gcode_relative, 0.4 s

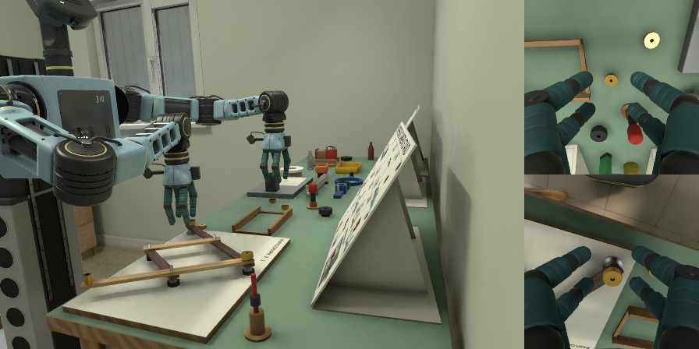R 342 -1 49, 0 0 -100, -15 99 0, 39, tips 19 -27 131, 19 27 131, -19 27 131, -19 -28 131. L 536 261 92, -1 0 -100, 21 98 0, 36, tips 19 26 131, 19 -26 131, -19 -26 131, -19 26 131. Base. Camera 743 -838 326, -22 96 -20, 98 21 -5

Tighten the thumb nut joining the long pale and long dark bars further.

T1 G91 G1 X7.2 Y-5.7 Z7.6 A0.0 B0.2 C15.9 S39.4
